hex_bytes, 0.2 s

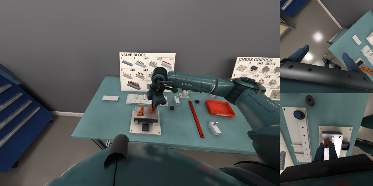R 82 435 328, 0 100 0, 19 0 -98, 15. L -460 187 217, -13 97 22, 87 0 50, 110. Base. Head -10 45. Camera 1396, 0 71 71, 100 0 0

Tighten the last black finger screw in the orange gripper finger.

7FC7DD7FA7FE7F9291C9E800800800800800800000800800800800800
